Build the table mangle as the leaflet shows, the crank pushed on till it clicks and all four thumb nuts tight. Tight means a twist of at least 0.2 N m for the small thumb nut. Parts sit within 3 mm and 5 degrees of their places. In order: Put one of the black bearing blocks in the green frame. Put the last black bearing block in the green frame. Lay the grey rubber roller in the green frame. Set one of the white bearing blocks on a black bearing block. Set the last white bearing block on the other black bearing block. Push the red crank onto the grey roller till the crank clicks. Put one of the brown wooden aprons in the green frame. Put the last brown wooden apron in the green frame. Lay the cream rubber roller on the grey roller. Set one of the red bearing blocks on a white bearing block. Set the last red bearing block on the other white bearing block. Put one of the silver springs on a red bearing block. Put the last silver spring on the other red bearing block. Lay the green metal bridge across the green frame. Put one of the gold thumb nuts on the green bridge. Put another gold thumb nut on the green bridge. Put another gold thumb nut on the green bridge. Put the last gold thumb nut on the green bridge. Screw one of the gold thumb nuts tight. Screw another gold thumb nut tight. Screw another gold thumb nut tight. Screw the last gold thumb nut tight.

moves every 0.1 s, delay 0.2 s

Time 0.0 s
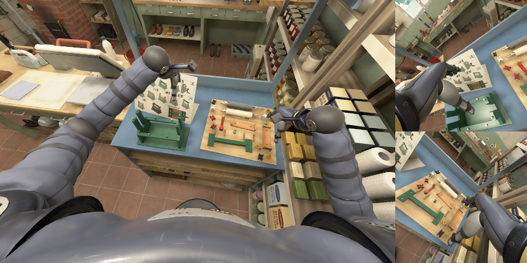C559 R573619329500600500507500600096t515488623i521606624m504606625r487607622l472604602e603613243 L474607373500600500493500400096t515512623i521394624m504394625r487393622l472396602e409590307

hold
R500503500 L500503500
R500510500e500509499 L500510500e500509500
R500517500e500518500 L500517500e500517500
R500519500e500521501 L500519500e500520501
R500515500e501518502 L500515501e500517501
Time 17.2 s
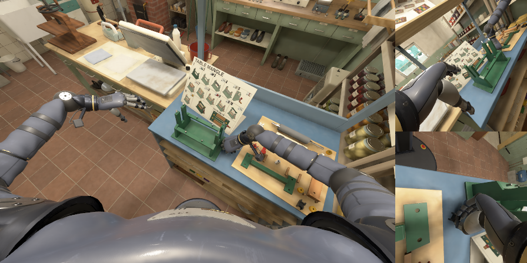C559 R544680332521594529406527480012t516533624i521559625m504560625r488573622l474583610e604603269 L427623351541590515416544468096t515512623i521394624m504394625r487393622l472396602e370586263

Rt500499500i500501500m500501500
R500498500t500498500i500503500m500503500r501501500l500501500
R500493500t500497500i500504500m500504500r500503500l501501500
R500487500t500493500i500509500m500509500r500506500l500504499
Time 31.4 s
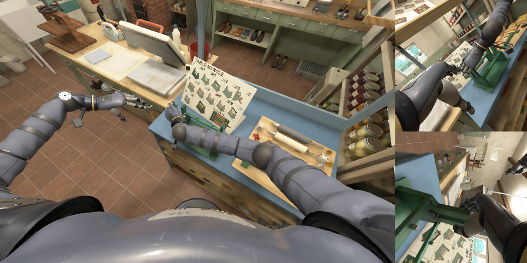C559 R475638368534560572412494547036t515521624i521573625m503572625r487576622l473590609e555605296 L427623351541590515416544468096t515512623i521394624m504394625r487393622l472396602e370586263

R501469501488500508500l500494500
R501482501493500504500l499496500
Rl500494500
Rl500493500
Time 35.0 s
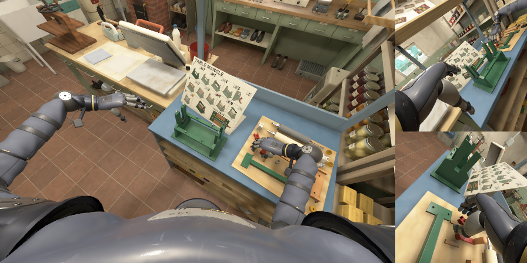C559 R581669315492599514427485566037t515521625i521573625m504573626r488573622l472575610e559631231 L427623351541590515416544468096t515512623i521394624m504394625r487393622l472396602e369586263

R538505445501503495500e500496472
R534501448501503495500e500496475
R530499452501502494500e500495477
R526497457500501494500e500495480
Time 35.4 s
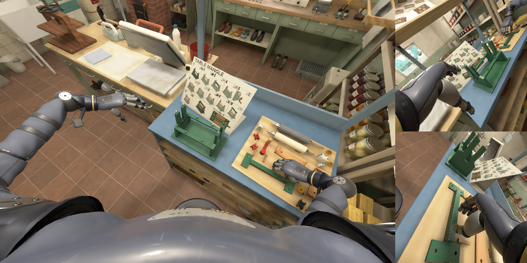C559 R599671289499599517430487570037t515521625i521573625m504573626r488573622l472575610e559629218 L427623351541590515416544468096t515512623i521394624m504394625r487393622l472396602e369586263

R522496462500501495500e500495483
R518496467500501496500e500496485
R514495473500501496500e500496487
R511496479500501497500e500497490
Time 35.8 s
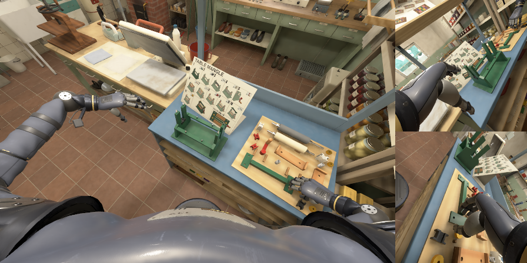C559 R610670271507598518430492571037t515521625i521573625m504573626r488573622l472575610e559627210 L427623351541590515416544468096t515512623i521394624m504394625r487393622l472396602e370586263

R507497485500500498500e500498494
R504498492500500499500
hold
hold
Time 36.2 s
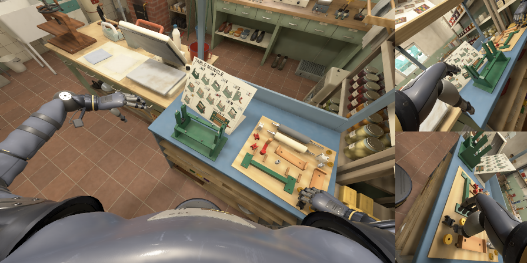C559 R615668262511598518430494572037t515521625i521573625m504573626r488573622l472575610e559626207 L427623351541590515416544468096t515512623i521394624m504394625r487393622l472396602e370586263

hold
R500508501500500499500t500497500i500502500m500503500r500503500l500503500e502498494
R500516501e505495488
R501520500i500502500e507494488
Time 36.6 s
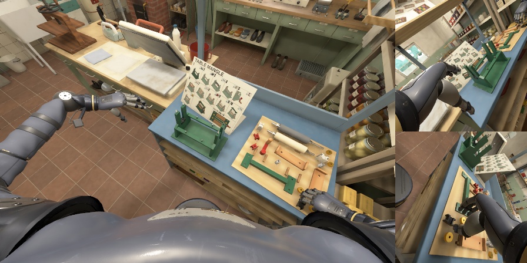C559 R615669262512598518430495572037t515521625i521573625m504573626r488574622l472575610e559625206 L427623351541590515416544468096t515512623i521394624m504394625r487393622l472396602e370586263

R501521500500500500500e507495490
R500517500e504498495
R500511500
R499506500
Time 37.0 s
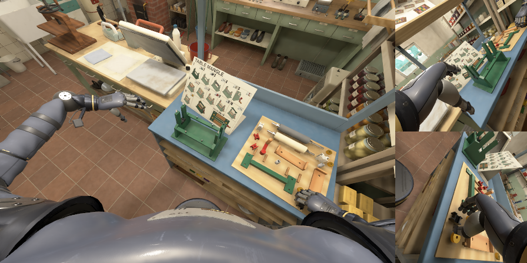C559 R615678262512598518430495572042t515519625i521575625m504576626r488576622l472577610e561623202 L427623351541590515416544468096t515512623i521394624m504394625r487393622l472396602e369586263

hold
hold
hold
Rt500506500i500495500m500494500r500495500l500497500
hold
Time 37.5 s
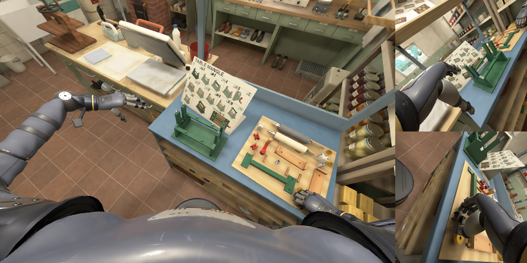C559 R615680262512598518430495572042t515519625i521575625m504576626r488576622l472577610e561624202 L427623351541590515416544468096t515512623i521394624m504394625r487393622l472396602e369586263

Rt500506500i500495500m500494500r500495500l500497500
Rt500505500i500495500m500494500r500495500l501496500
Rt500505500i500495500m500494500r500495500
Rt500504500i500495500m500494500r500495500l500496500
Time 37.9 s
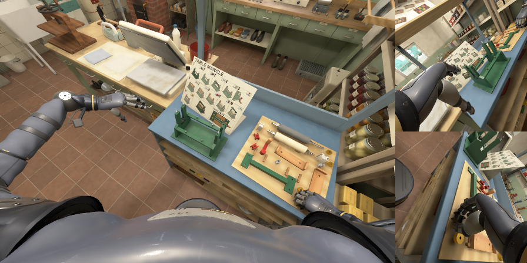C559 R615679262512598518430495572029t515525625i521569625m504569626r488570622l472574610e561624202 L427623351541590515416544468096t515512623i521394624m504394625r487393622l472396602e369586263

Rt500505500i500495500m500494500r500495500l500496500
Rt500505500i500495500m500494499r500495500l500495499
R500495500t500500499i500497500m500499499r500495500l500495499
R500488500t500506498i500498499m500498498r500494500l500491500
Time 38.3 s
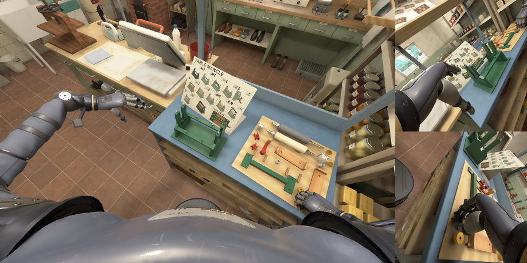C559 R615679262512598518430495572020t515528625i521564626m504563626r488564622l472568609e561624202 L427623351541590515416544468096t515512623i521394624m504394625r487393622l472396602e369586263

R501481500t501512496i500496498m500497498
R501476500t501517496i500494498m500496499e508492487
R500480500t501515496e509491485
Rm500495498e505495492
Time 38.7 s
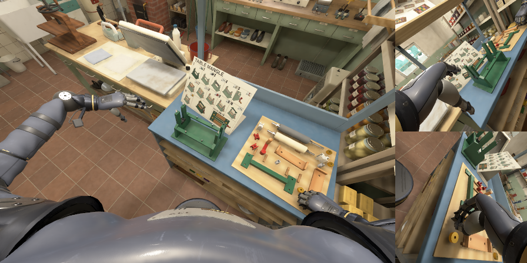C559 R615672262512598518430495572019t516530624i521564625m504563625r488559622l472560610e563622199 L427623351541590515416544468096t515512623i521394624m504394625r487393622l472396602e370586263

Ri499492498m500494498
R500500500t500512496
hold
Rr501503500l500504500
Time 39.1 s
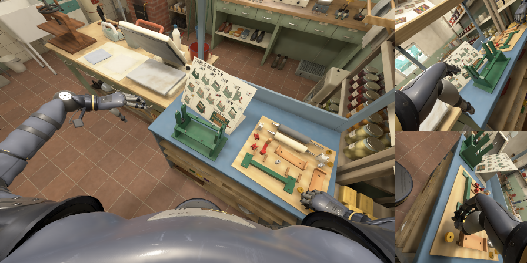C559 R615670262512598518430495572018t516531624i521564626m504563626r488558622l472560609e564621197 L427623351541590515416544468096t515512623i521394624m504394625r487393622l472396602e369586263

Rl500506501
hold
Rr501503499l500506501
Rr501503499l500506500
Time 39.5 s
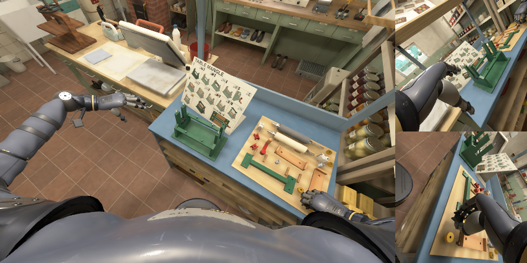C559 R615670262512598518430495572018t515530624i521564625m504563626r488561622l472565610e564621197 L427623351541590515416544468096t515512623i521394624m504394625r487393622l472396602e369586263

Rl500506500
Rr500504500l500506500
hold
hold
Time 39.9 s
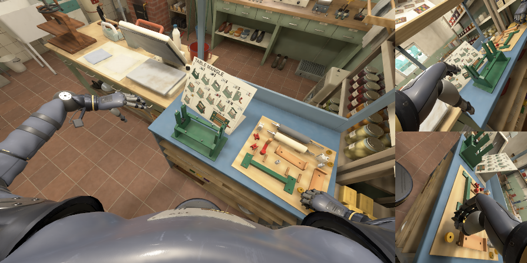C559 R615670262512598518430495572018t515530624i521564625m504563626r489564621l472572611e564621197 L427623351541590515416544468096t515512623i521394624m504394625r487393622l472396602e369586263

hold
R496490511500499500500e508496495
R490480523500498500500e518491489
R485473532500498500500e521492494
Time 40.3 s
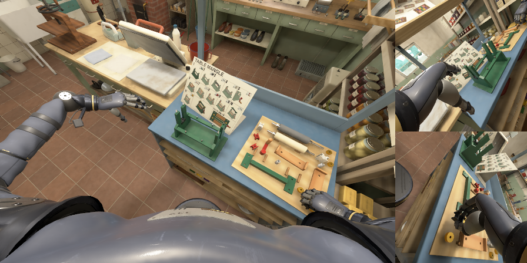C559 R614668264512598518430495571018t515530624i521564625m504563626r489566621l472574611e565620196 L427623351541590515416544468096t515512623i521394624m504394625r487393622l472396602e369586263

R483469537500498500500
R482467540500497500500
R481467541500497500500
R479469540500497500500
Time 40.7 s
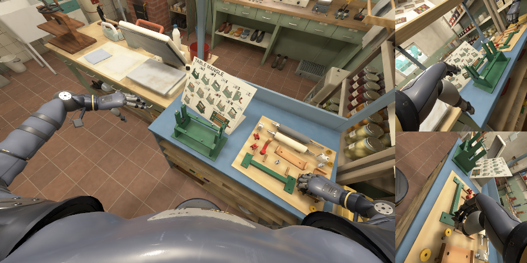C559 R607655280511598518427496569018t515530624i521564625m504563626r489566621l472574611e573619198 L427623351541590515416544468096t515512623i521394624m504394625r487393622l472396602e369586263

R476471539
R473474539501498501500e510509533
R470476539501497501500e508509536
R467479539500497500500e506507537
